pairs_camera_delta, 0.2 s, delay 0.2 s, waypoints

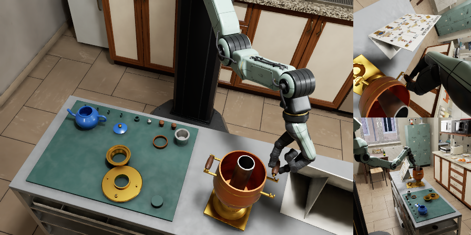R 298 142 947, -50 73 47, 83 56 1, 4, tips 19 40 149, 21 72 150, 8 54 76, -14 52 68. Base. Camera 1093, 4 -64 -77

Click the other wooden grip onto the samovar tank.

position x=+6 y=+41 z=+3 rotation rx=+0.1 ry=-2.1 rz=+0.1 grip=-4 thumb thumb_x=+2 thumb_y=+11 thumb_z=-3 index index_x=+2 index_y=-10 index_z=-2 middle middle_x=+0 middle_y=+0 middle_z=+0 ring ring_x=+0 ring_y=-1 ring_z=+1 | base forward=+0 left=+0 turn_left=+0.0
